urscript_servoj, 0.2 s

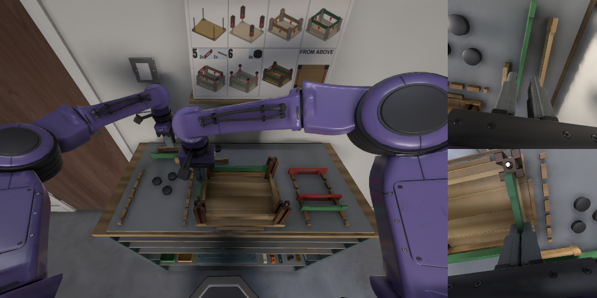R joints 130 1 62 91 -24 -82 95, 429 68 155, 0 0 -100, 2 100 0, 7. L joints 111 27 57 64 -34 -94 -34, 629 215 111, 0 0 -100, 100 -2 0, 20. Torso joints 755. Base. Camera 131 -1 591, 69 -1 -72, -1 -100 0
servoj([2.2647, 0.0221, 1.0775, 1.5831, -0.4161, -1.4252, 1.6645]) # right
rq_move(237) # right
servoj([1.9432, 0.4674, 0.9882, 1.1250, -0.5938, -1.6356, -0.5906]) # left
rq_move(200) # left
set_torso([0.755])
set_base([0.000, 0.000, 0.0000])

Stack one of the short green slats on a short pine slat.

servoj([2.2629, 0.0200, 1.0736, 1.5887, -0.4242, -1.4137, 1.6661]) # right
rq_move(255) # right
servoj([1.9427, 0.4669, 0.9883, 1.1240, -0.5937, -1.6358, -0.5910]) # left
set_base([0.000, 0.000, -0.0001])
